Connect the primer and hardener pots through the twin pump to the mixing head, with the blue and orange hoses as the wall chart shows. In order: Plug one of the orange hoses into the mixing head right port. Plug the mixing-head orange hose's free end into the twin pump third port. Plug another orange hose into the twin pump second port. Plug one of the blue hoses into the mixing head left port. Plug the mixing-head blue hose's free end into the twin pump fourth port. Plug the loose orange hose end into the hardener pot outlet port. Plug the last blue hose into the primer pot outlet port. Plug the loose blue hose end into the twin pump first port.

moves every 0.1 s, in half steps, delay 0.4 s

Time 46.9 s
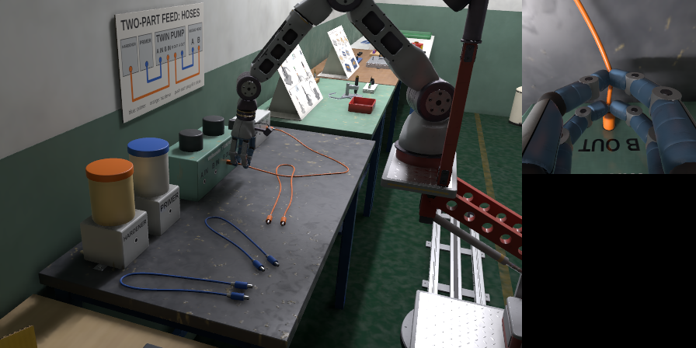C523 R490649619493600502467499406000t518495646i518506647m482508646r482491646e559517619

Rt501515492i500478488m500481490
Rt501509495i500486492m500488494r500512494
Rt501496498i500500497m500502499r500499499
Rt501488500i500511500m500511501r500490501
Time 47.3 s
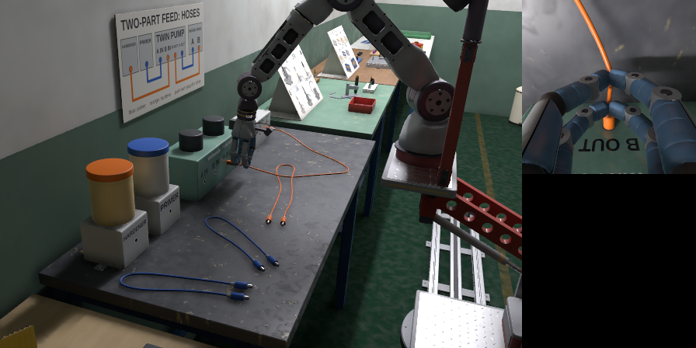C523 R491649619493600502467499406000t518495647i518507647m482506646r482493645e559517619

Rt501488499i500513500m500513501r500488501
Rt500489501i500513501m500514502r500487502
Rt500496501i500506501m500506501r500494501
Rt500499500i500501500r500499500
Rt500501500m500499500
hold
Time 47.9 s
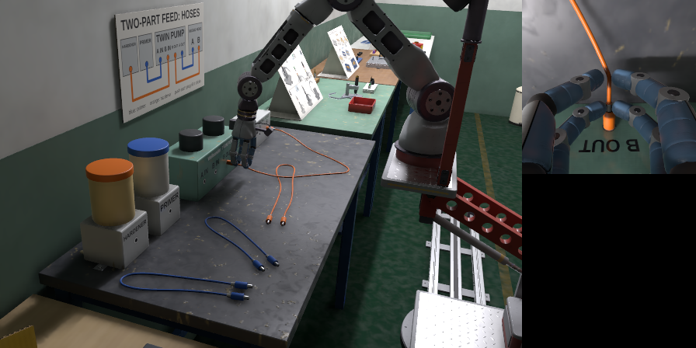C523 R491649619493600502467499406016t519483646i518516646m482515646r482484646e559517619

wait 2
R500502500t500503500i500497500m500496500r500503500
R500504500t500505500i500495500m500494500r500505500
R500506500t500505500
Rt500505500i500495500m500494500r500505500
R500502500t500505500i500495500m500494500r500505500
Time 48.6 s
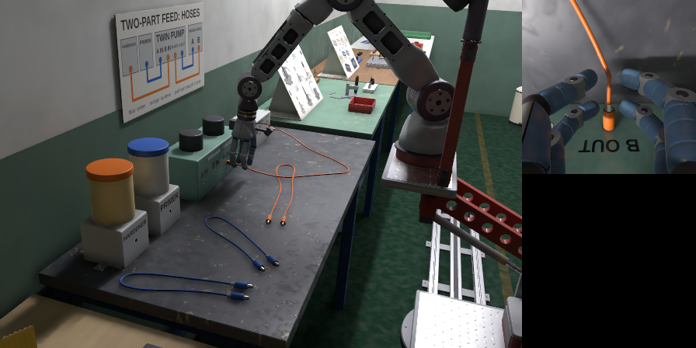C523 R491649619493600502467499406020t519482647i518518646m482518647r482482646e559517619

Rt500505500i500495500m500494500r500505500
Rt500505500i500495500m500494500r500505500
Rt500505500i500495500m500499499r500500499
Rt500505500i500495500r500500499
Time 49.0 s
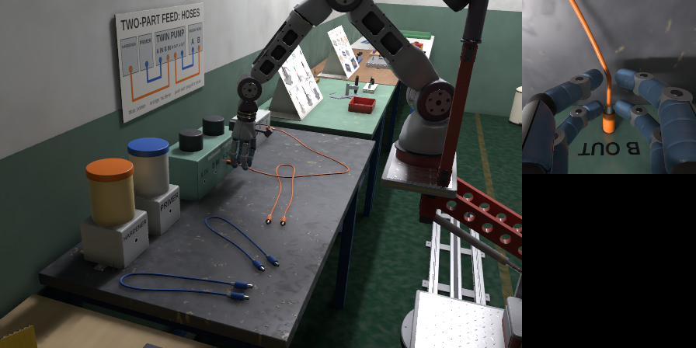C523 R491650619493600502467499406008t519489647i518513647m482512647r482487647e558517619

Rt500506500i500494500
Rt500506499i500493499
Rt500506499i500492499
Rt500508496i500489495m500492497r500507497
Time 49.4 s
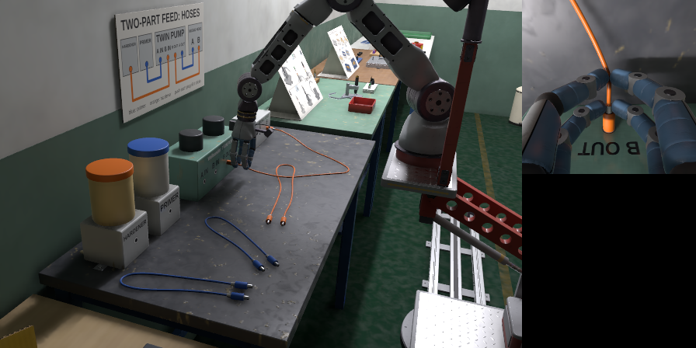C523 R491650619493600502467499406000t519494647i518509648m482511647r482488647e558517619

Rt500516492i500478488m500480491r500519492
hold
Ri500478488
Rt499517491i500477488m500481491r500518492
R497502501i500476487
Rt500518491m500480490r500519491
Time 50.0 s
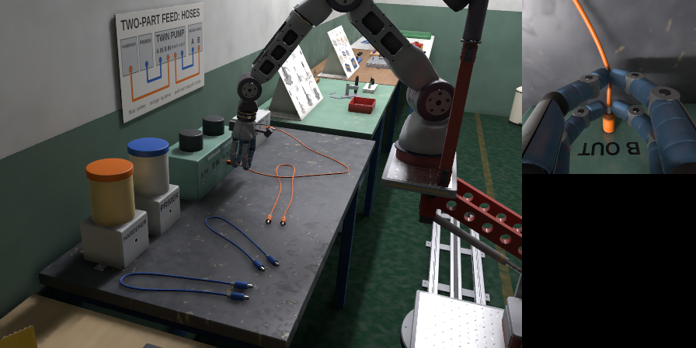C523 R491650619493600502467499406000t519495648i518507648m482509646r482490646e558517619

R495500502t500518490i500475486m500479489r500520490
R492500503t500521488i500472483m500476487r500523488
Rt499523486i500468480m500472484r500526485
Rt499525485i500465478m500469482r500530483
Rt499527483i500463474m500467479r500532480
Rt500526483i500462473m500466477r500534479
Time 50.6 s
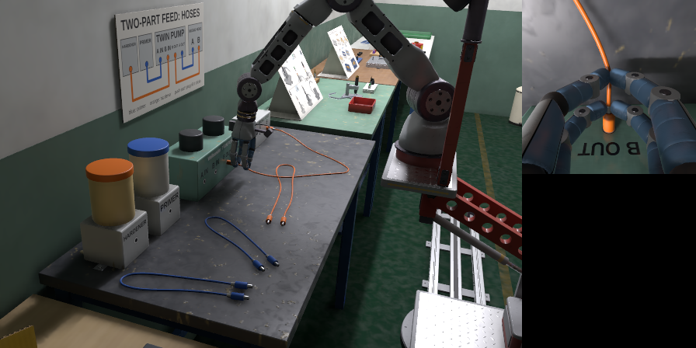C523 R491650619494600502467499406000t519495648i518507648m482509646r482490646e558518619

hold
hold
R492500503
R492498503
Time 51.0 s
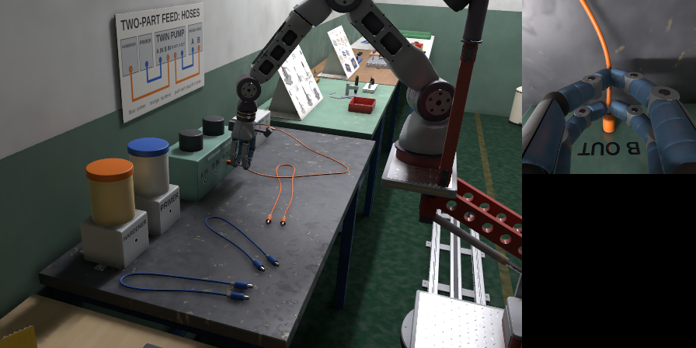C523 R490650619494600502467499406000t519499646i518507648m482508646r482491646e558518619

R492496503
hold
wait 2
R490498502
R488498503
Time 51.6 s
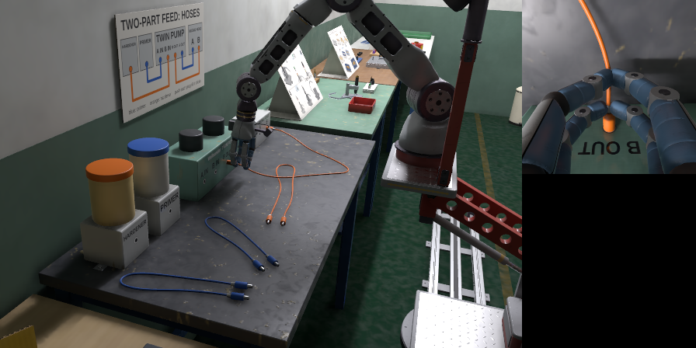C523 R490650619494600501467499406000t519499646i518507648m482508646r482491646e558518619

hold
R487498505
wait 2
R490498502
R493498501
R496498500
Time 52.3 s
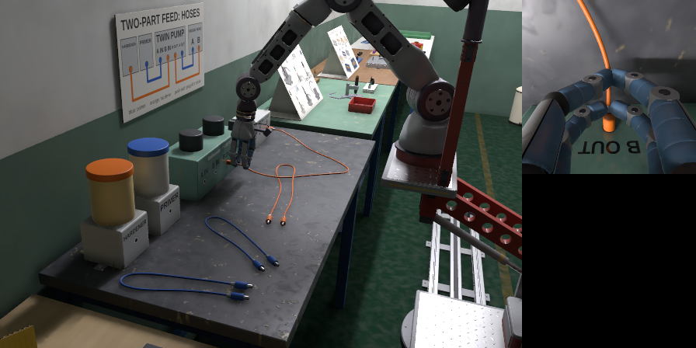C523 R490650619494600501467500406000t519499646i518507648m482508646r482491645e558518619

R497500501t499522487i500465476m500469481r500530482
R500500500t499518490i500470482m500474486r500525487
R503500499t499514493i500476486m500480490r500519491
Rt500510496i500482491m500486494r500513495
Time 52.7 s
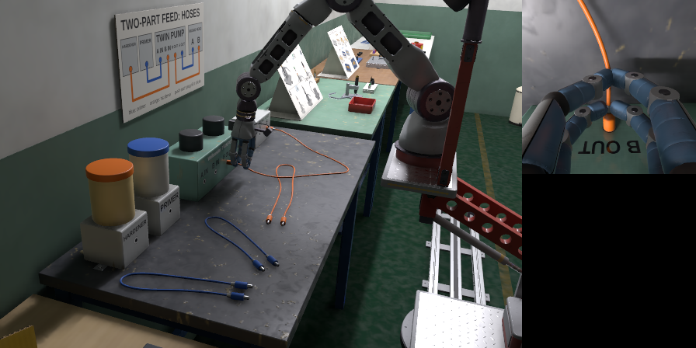C523 R490650619494600501467499406000t519499646i518507648m482508646r482491646e558517619

R503500499t500506498i500488494m500492497r500507497
hold
Ri500488494m500491496
Rr500508497
